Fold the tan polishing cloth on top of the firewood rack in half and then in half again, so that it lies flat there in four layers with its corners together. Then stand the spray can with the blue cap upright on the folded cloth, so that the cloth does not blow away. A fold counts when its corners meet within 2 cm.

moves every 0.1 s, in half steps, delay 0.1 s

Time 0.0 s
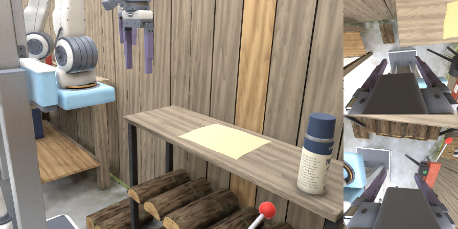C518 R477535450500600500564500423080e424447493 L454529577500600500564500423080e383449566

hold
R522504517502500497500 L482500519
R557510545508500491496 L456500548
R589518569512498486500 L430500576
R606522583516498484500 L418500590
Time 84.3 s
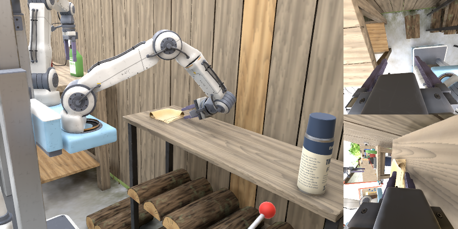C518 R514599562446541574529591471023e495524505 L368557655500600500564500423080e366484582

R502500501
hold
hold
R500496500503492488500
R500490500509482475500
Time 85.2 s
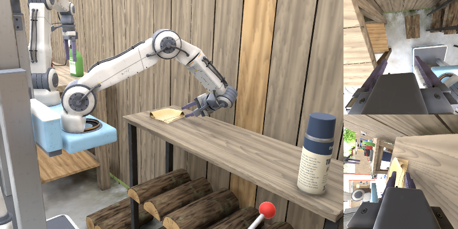C518 R514597562444546569549585482026e493521507 L368557655500600500564500423080e366484582

R499488504513472463500
R498490506513470463500
R498492506513470463500
R498492506514472461503
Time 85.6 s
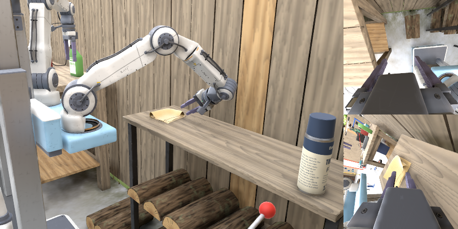C518 R514596563444552564566575496026e492519508 L368557655500600500564500423080e366484582

R498492506514472461500
R498494506514472461503
R499496509513472463500
R499498509513472463500
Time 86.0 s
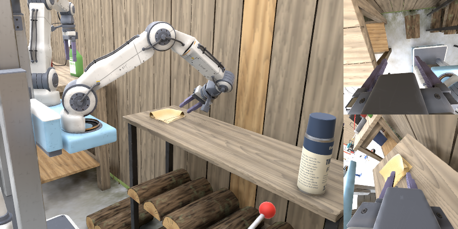C518 R514594564446560560580559513031e489516510 L368557655500600500564500423080e366484582

R498498511511472462500
R498498511511472462500
R498500511513472463500
R497502512513470463504
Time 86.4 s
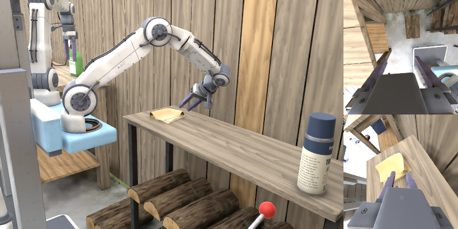C518 R513594566451567556587539530031e486512512 L368557655500600500564500423080e366484582

R497504512513470463500
R496502514514472461500
R497504512513472463500
R497504515512474465500
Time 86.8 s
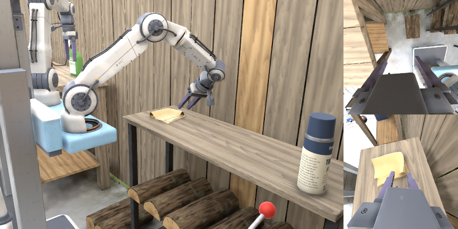C518 R513595568456573553586517547035e482509513 L368557655500600500564500423080e366484582

R498504511508480474500
hold
hold
hold
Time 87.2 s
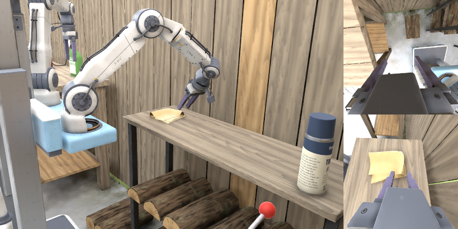C518 R512595570462577552581500558035e479506514 L368557655500600500564500423080e366484582

hold
R496510507
R488522514
R482532519
R481536521
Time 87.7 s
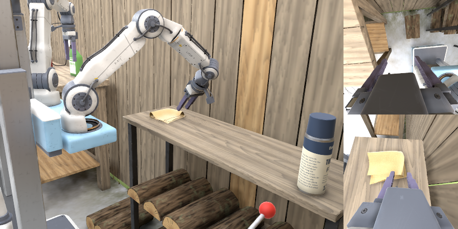C518 R511597571462577552581500558035e479507514 L368557655500600500564500423080e366484582

R481534521
R484532521
R488524514
hold
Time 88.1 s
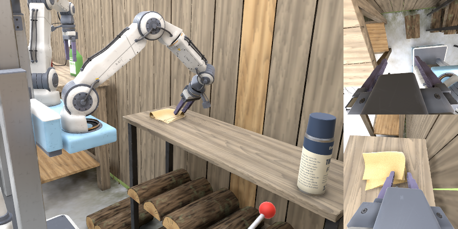C518 R508603574462577552581500558035e480508517 L368557655500600500564500423080e366484582

hold
R499500502500500500489
hold
hold
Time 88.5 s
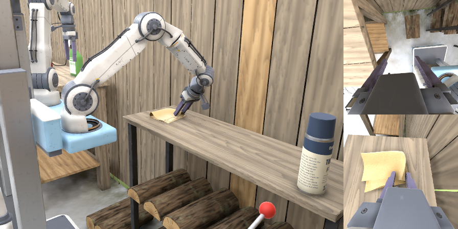C518 R508604575462577552581500558024e480509518 L368557655500600500564500423080e366484582

R500500500
R500500500500500500490
R500500500500500500490
R500500500500500500496
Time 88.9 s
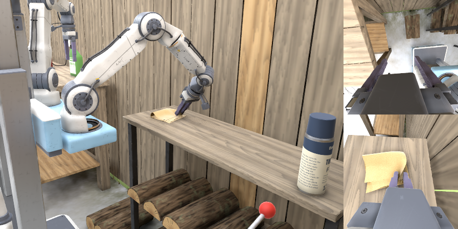C518 R508604575462577552581500558014e480509518 L368557655500600500564500423080e366484582

hold
R500500500500500500495
R500500500500500500495
hold
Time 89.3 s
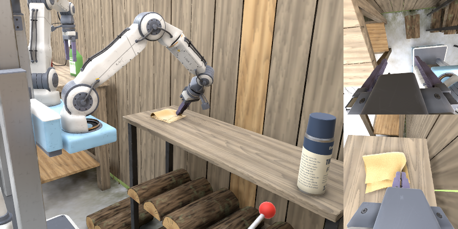C518 R508604575462577552581500558003e480509518 L368557655500600500564500423080e366484582

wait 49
R495476504488500489500
R491452511475500481500
R486430514463500473500
R486422514460500471500
R486420514458500469500
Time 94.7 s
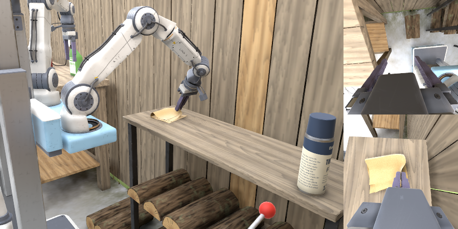C518 R507598576469585543581500558003e473503519 L368557655500600500564500423080e366484582

R484416513458500469500
R482414512460500471500
R479412510460502471500
R478404504460502471500
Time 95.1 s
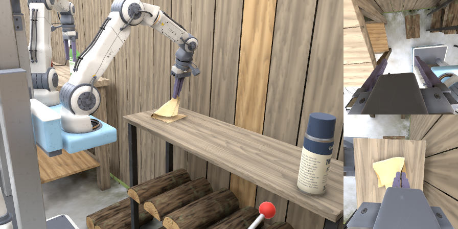C518 R504585578484596521581500559003e461496522 L368557655500600500564500423080e366484582

R477400502460504471500
R478404493465516477500
R481416489471528483500
R483432486477540487500
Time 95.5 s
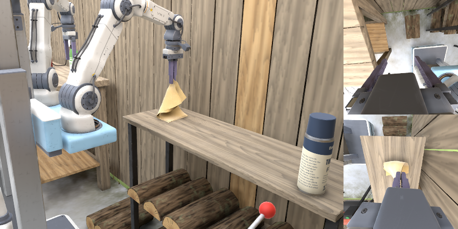C518 R500567579502600498584499555003e451494525 L368557655500600500564500423080e366484582

R484444487481546492500
R484454487486548496500
R484460487489550498500
R486466488494550498500
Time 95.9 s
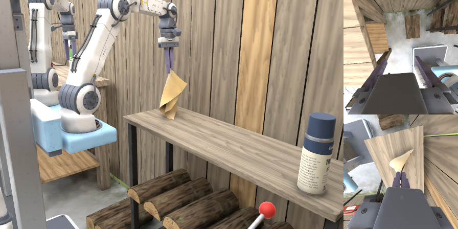C518 R498558577505599487594500535003e450494526 L368557655500600500564500423080e366484582

R486468488496550499500
R487470491497550501500
R487472491499550502500
R486476493500550500500
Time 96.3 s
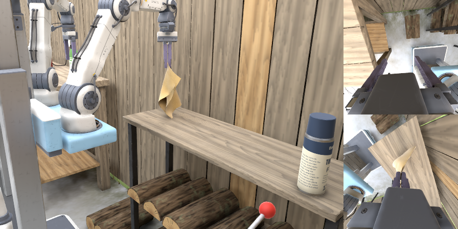C518 R495552575502599483600500507003e450494527 L368557655500600500564500423080e366484582

R487478494500550500500
R487480494500550500500
R489480495500550500500
R486484496500550500500
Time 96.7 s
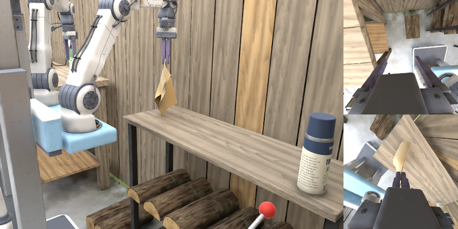C518 R493549574497599484598500478003e451494527 L368557655500600500564500423080e366484582

R487484498500550500500
R487488498500550500500
R488488497500550500500
R488490497500552500500
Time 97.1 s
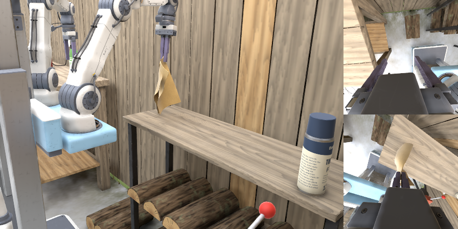C518 R491546573492599485587499451003e451494526 L368557655500600500564500423080e366484582

R489492498500548500500
R494496498500534500500
R496498499
hold
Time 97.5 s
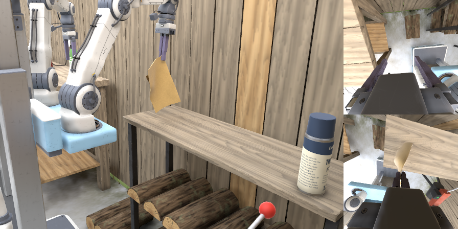C518 R489545573489599488571499430003e451493524 L368557655500600500564500423080e366484582

R500500500500502500500
hold
hold
hold
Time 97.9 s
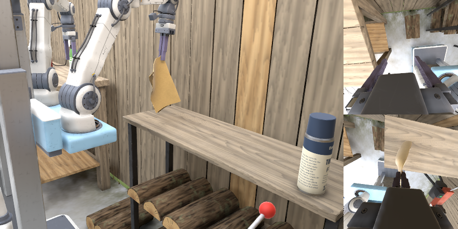C518 R489545573488599488569499428003e451493524 L368557655500600500564500423080e366484582

hold
hold
hold
hold
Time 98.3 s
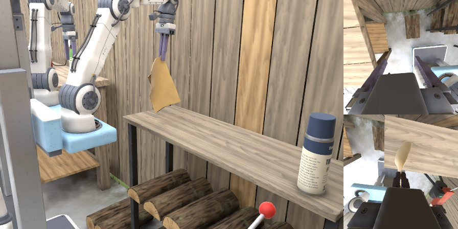C518 R489545573488599488569499428003e451493524 L368557655500600500564500423080e366484582

hold
R469500535
R441502571
R415508602
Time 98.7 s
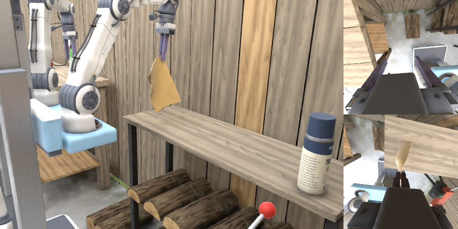C518 R488545574488599488569499428003e451493525 L368557655500600500564500423080e366484582

R409514608
R409524608
R415538602502500501500
R437572576503500502500
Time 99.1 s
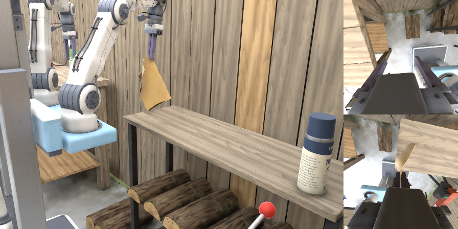C518 R474547591489599488569499428003e448498535 L368557655500600500564500423080e366484582

R462606547504500505500
R482630519507500507500
R493640507511500509500
R499642502512500511500
